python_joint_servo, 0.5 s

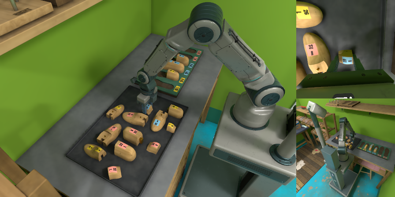R joints -29 41 -21 112 28 31 -4, 520 94 22, 0 0 -100, -14 -99 0, 43. Torso joints 515. Base. Camera 202 727 802, 31 -63 -71, -90 -44 0
arm.servo_j([-0.499, 0.722, -0.373, 1.961, 0.483, 0.542, -0.068])
arm.gripper.move(0.043)
torso.move(0.515)
base.move(0.000, 0.000, 0.000)

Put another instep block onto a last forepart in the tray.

arm.servo_j([-0.544, 0.637, -0.410, 2.008, 0.444, 0.581, -0.039])
arm.gripper.move(0.040)
